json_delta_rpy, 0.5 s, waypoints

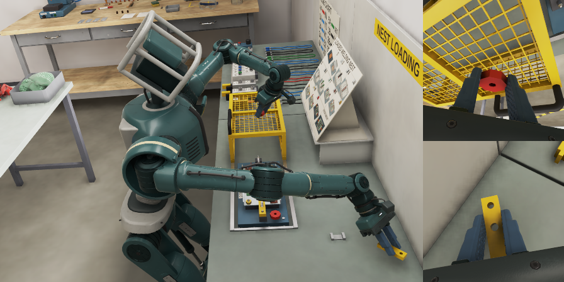R 705 -234 56, 48 -43 -76, -66 -75 0, 22. L 333 348 199, -35 28 -89, -62 -78 0, 32. Base. Camera 381 -1114 986, -15 84 -52, 99 11 -11

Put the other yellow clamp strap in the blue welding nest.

{"right": {"position": {"x": -99.9, "y": 107.0, "z": 47.9}, "rotation": {"roll": 0.4, "pitch": -0.2, "yaw": 32.2}, "grip": 0.00}, "left": {"position": {"x": -0.1, "y": -0.1, "z": 0.2}, "grip": 0.00}, "base": {"forward": -0.1, "left": 0.0, "turn_left": 0.0}}
